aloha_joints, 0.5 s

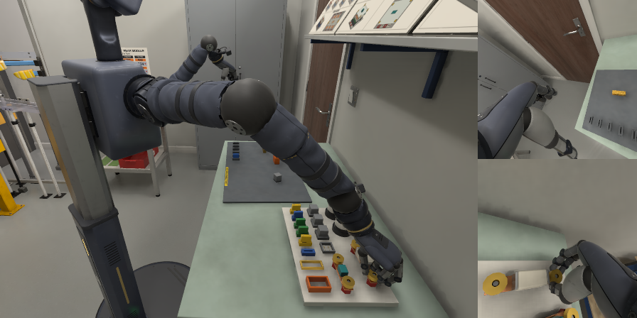R joints 25 103 -76 81 58 -32 97, 266 -785 52, 0 -1 -100, 17 -99 0, 16, tips 12 30 123, 25 60 125, 4 63 125, -10 43 56, -22 42 51. L joints 71 10 -38 91 30 -111 41, 616 70 339, 0 0 -100, -100 0 0, 96, tips 15 12 123, 21 -106 124, 4 -106 125, -13 -107 122, -28 -104 102. Torso joints 790. Base. Camera -260 -823 572, 65 61 -45, 69 -73 0
[1.245, 0.179, -0.670, 1.582, 0.522, -1.939, 0.716, 1.00, 0.015, 0.012, 0.123, 0.021, -0.106, 0.124, 0.004, -0.106, 0.125, -0.013, -0.107, 0.122, -0.028, -0.104, 0.102, 0.441, 1.792, -1.329, 1.407, 1.013, -0.560, 1.688, 0.17, 0.012, 0.030, 0.123, 0.025, 0.060, 0.125, 0.004, 0.063, 0.125, -0.010, 0.043, 0.056, -0.022, 0.042, 0.051, 0.790, 0.000, 0.000, 0.000]

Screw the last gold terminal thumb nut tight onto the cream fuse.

[1.245, 0.179, -0.670, 1.583, 0.522, -1.940, 0.717, 1.00, 0.015, 0.012, 0.123, 0.021, -0.106, 0.124, 0.004, -0.106, 0.125, -0.013, -0.107, 0.122, -0.028, -0.104, 0.102, 0.413, 1.817, -1.364, 1.397, 1.025, -0.383, 1.554, 0.26, 0.011, 0.025, 0.123, 0.025, 0.065, 0.125, 0.004, 0.068, 0.125, -0.010, 0.042, 0.056, -0.022, 0.042, 0.051, 0.790, 0.000, 0.000, 0.000]
